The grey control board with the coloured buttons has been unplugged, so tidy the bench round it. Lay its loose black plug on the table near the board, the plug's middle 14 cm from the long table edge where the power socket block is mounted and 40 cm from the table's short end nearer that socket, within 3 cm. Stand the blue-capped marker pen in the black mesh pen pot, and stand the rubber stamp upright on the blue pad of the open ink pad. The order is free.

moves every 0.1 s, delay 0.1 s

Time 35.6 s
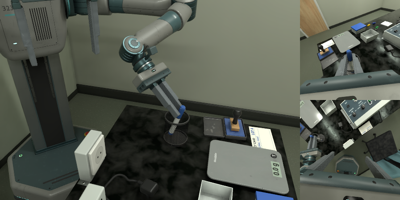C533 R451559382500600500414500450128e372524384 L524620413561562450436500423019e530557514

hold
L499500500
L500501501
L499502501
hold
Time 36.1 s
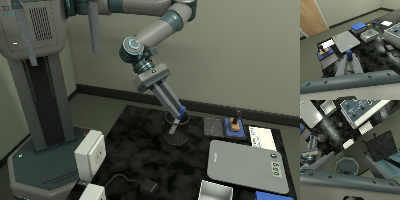C533 R451559382500600500414500450128e372524384 L524621413561562450436500423019e530557514

L499501501
L499501501
L499501500
L499501500
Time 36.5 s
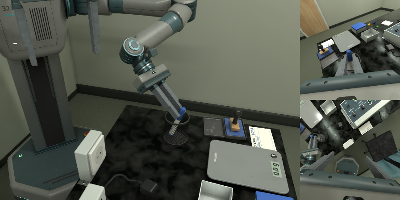C533 R451559382500600500414500450128e372524384 L524621413561562450436500423019e530558514

hold
hold
hold
L498499500500500500514
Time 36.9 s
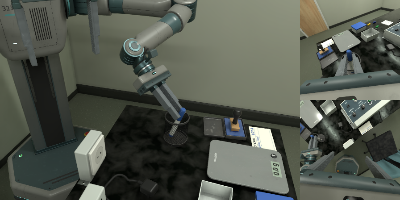C533 R451559382500600500414500450128e372524384 L524622413561562450436500423019e530558514

L498499500500500500505
L499499500500500500497
hold
hold
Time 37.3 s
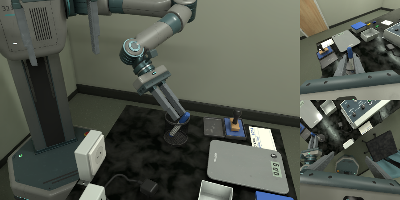C533 R451559382500600500414500450128e372524384 L524622413561562450436500423031e530558514

L499498501
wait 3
L497495501
L495491503
L492485505
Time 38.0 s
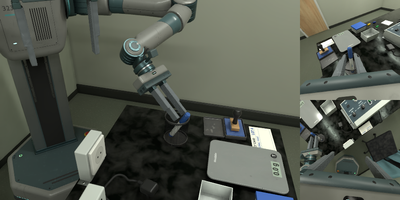C533 R451559382500600500414500450128e372524384 L524622413560562450436500423030e530558514

L490479507500500500503
L488474510
L485470511
L485471511
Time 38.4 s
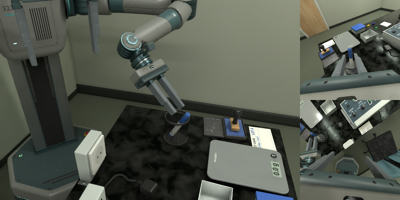C533 R451559382500600500414500450128e372524384 L521616415560562450436500423033e531556515

L486474509
L490479508
L492484506
L495490505
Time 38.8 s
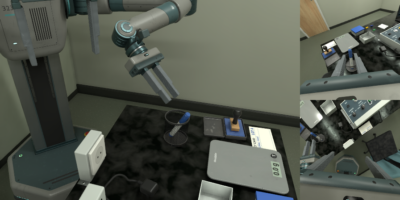C533 R451559382500600500414500450128e372524384 L517607419560562450436500423033e531551516

hold
L498497501
hold
hold
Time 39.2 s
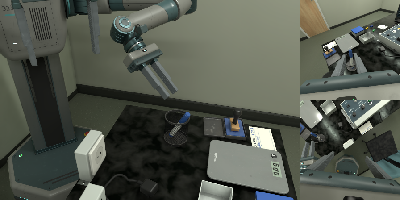C533 R451559382500600500414500450128e373524384 L516606419560562450436500423033e531551516

R493499503 L497499496501500501500
R487499505e489496495 L496498491502500503503
R479498509e479491492 L493498483504499505500
R472498511e471486491 L490497477506499508506
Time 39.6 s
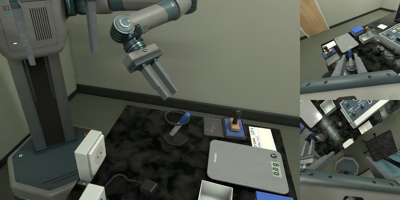C533 R449559383500600500414500450128e371524384 L516606418559564451436500423033e530550515

R463499515e462482490 L486498468508498510500
R457500518e455477491 L483498462510498512504
R453501521e451473493 L480498457510498513500
R452501523e452477494 L480499456510498513503
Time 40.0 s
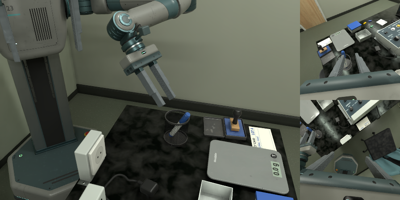C533 R438559387500600499414500449128e359518380 L512605407552574459438500422043e528547504

R450499524e454484494 L481501456510498513500
R450498523 L483503457510498513503
R455498519 L484505457510498513500
R462498516 L484507458509498513503
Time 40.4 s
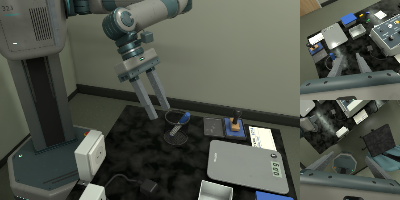C533 R422559394500600499414500450128e343511378 L506606392541586470440500420049e522544489

R471498512 L486509458508498513500
R478498509 L488510458508498512500
R486498506 L488512457508498512500
L487515457508498511505
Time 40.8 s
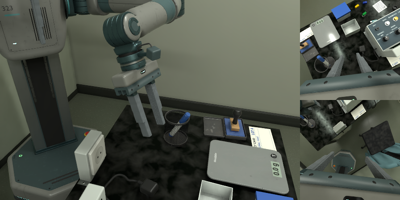C533 R412559398500600500414500450128e332511376 L502610376526595481442500418052e511546470

L487520458507498511500
L489524461506499510500
L492527469505499508500
L494527477504499505500
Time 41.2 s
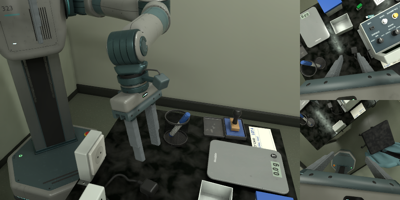C533 R412559398500600500414500450128e332510376 L498617364515598489444500417057e501550458

L497523485502499503500
L498519492
L499511497
hold
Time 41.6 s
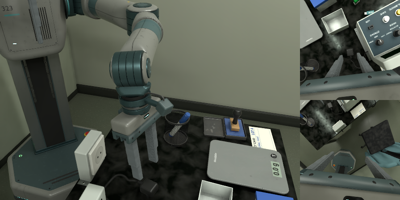C533 R412559398500600500414500450128e332510376 L497624359511599493445500417057e492555450

hold
L500499501500500500500
hold
hold
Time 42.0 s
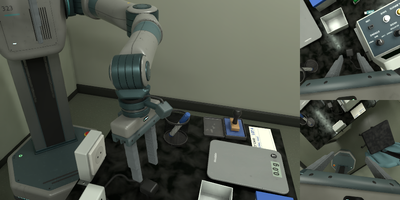C533 R412559398500600500414500450128e332510376 L497625358512599492445500417057e491556449

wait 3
R499498502 L501499502
hold
hold
R500499502
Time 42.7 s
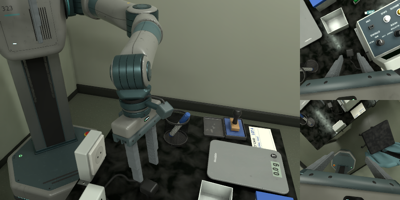C533 R412558399500600500414500450128e332510376 L498625358511599493445500417057e491556449

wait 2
L500502501
L501505501
L501510501500501500500
L502515501500501500497
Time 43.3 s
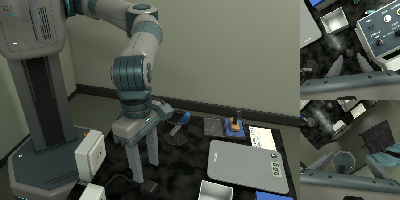C533 R412558399500600500414500450128e332510376 L498627358511599493445500417057e491556449

L502520501
L503524501
L503527500
L504527499499501500500
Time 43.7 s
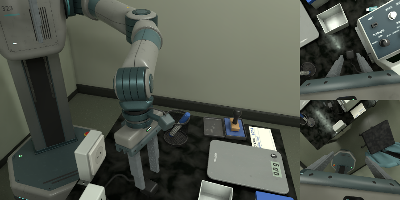C533 R412559399500600500414500450128e332510376 L499635358511599493444500417054e490561449

L503524499
L502520499500501500497
L502515500500500500497
L501511500
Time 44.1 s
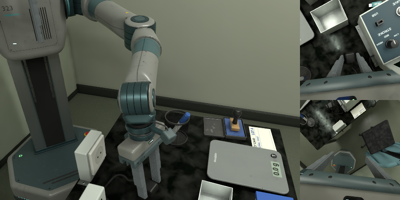C533 R412559399500600500414500450128e332510376 L500642357511599493443500418051e489565448

hold
L500502501
hold
L499499502500501500495
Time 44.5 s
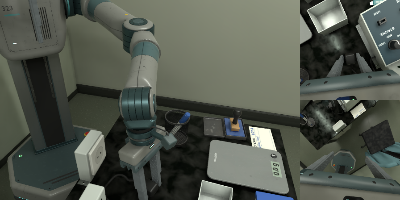C533 R412559399500600500414500450128e332510376 L500644357511599492443500418051e488566448

hold
L499499502500500500495
hold
L500499501500500500495
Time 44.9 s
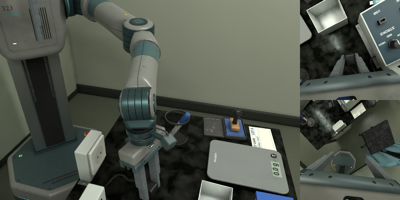C533 R412559399500600500414500450128e332510376 L500644357511599492443500418041e488566448

hold
L500499501500500500495
hold
L499498502499500500495
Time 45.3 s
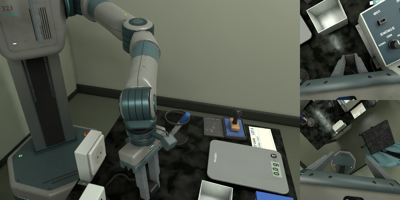C533 R412559399500600500414500450128e332510376 L500644357511599493443500418035e488566447

L499498502499500499504
hold
L499498501500500500500
hold
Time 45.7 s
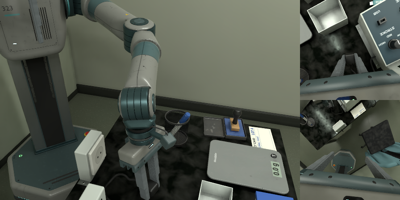C533 R412559399500600500414500450128e332510376 L500644357512599492443500418035e489566448

hold
hold
L499497502
L498494503500499500500
L497489504500498500500
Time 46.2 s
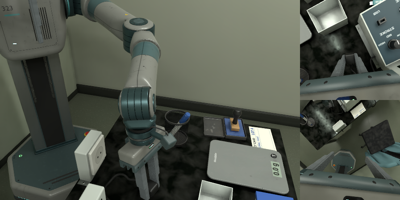C533 R412559399500600500414500450128e332510376 L500644357511599492443500418035e488566448

L495486505500497500500
L492484506500494500500
L488484507500491500500
L485486508500489500500
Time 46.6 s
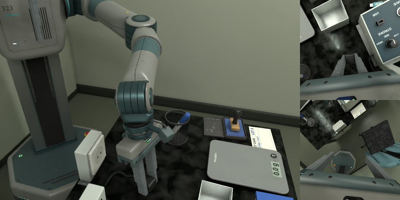C533 R412559399500600500414500450128e332510376 L498640358512599493447500415035e490564449

L483489508500488500500
L482493509500487500500
L482496509500487501500
L482499509500487501500
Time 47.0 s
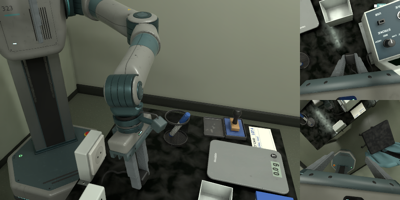C533 R412559399500600500414500450128e332510376 L493637361513599494459500409035e491562450

L482501508500487501500
L481503506500487500500
L480506505501488500500
L483508503500490500500
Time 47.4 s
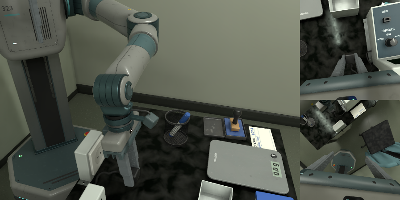C533 R412559399500600500414500450128e332510376 L488638363513599496473500404035e492562450

L486509502500492500500
L491508502
L494507501500497500500
L496504501
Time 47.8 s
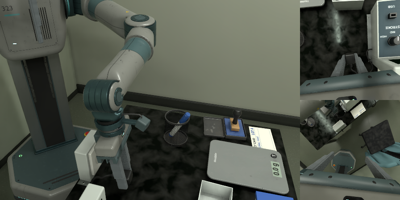C533 R412559399500600500414500450128e332510376 L483641363514599498482500402035e490564448

hold
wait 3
L500499502
L501500502
hold
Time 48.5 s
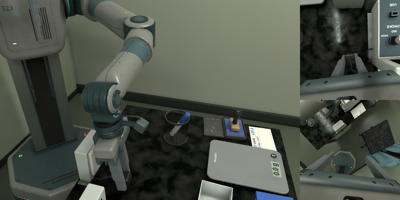C533 R412559399500600500414500450128e332510376 L483642363514599498483500401035e489565448

L501501501
L500501501
L499502501
hold
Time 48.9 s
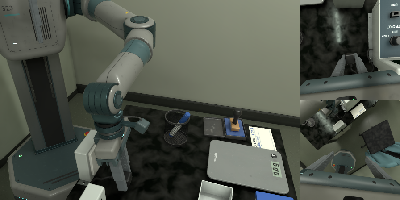C533 R412559399500600500414500450128e332510376 L483643363514599498483500401035e489565448

L499501502
hold
L500501501
L500501501
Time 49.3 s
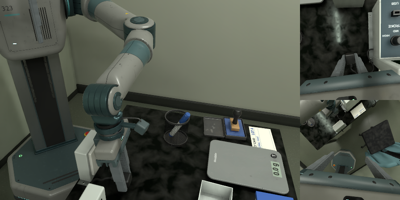C533 R412559399500600500414500450128e332510376 L483643363514599498483500401035e489565448

L500502501
hold
L499501501
L500499501
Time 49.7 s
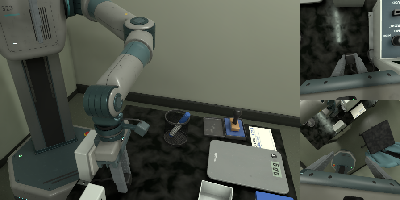C533 R412558399500600500414500450128e332510376 L483644363514599498483500401035e489566448

L499499501
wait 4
L499499501500500500514
hold
L500499501500500500495
L500499501500500500495
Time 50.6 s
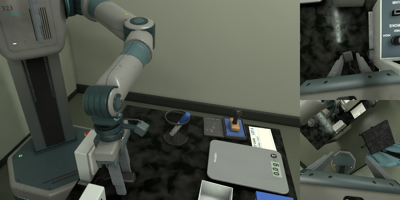C533 R412559399500600500414500450128e332510376 L483644363514599498483500401049e489566448

L500498501499500500497
hold
L500499501500500500505
hold
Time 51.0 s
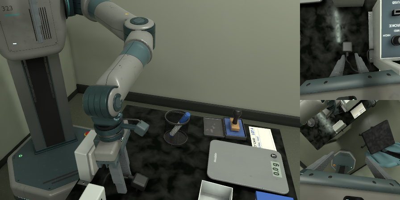C533 R412559399500600500414500450128e332510376 L483644363514599497483500401039e489566448

hold
hold
L500498501500500500506
hold
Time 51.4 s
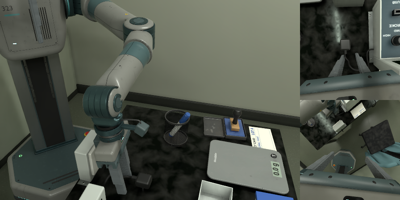C533 R412559399500600500414500450128e332510376 L483644363514599498483500402044e489566448

L500498501499500500507
hold
hold
hold
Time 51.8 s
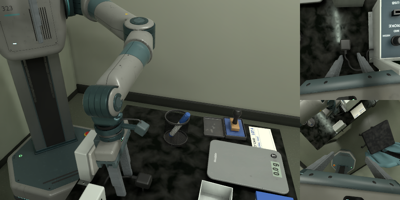C533 R412559399500600500414500450128e332510376 L483644363514599497483500401057e489566448

L501499502500501499500
L503498503500502498500
L506497504499503495503
L509496504498504493500
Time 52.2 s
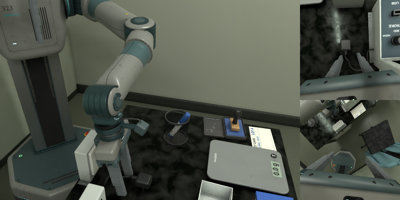C533 R412559399500600500414500450128e332510376 L483644363515599497481500402057e489566448

L512496504497504491500
L515496503497504489500
L517497501497504488500
L517497499497504487497
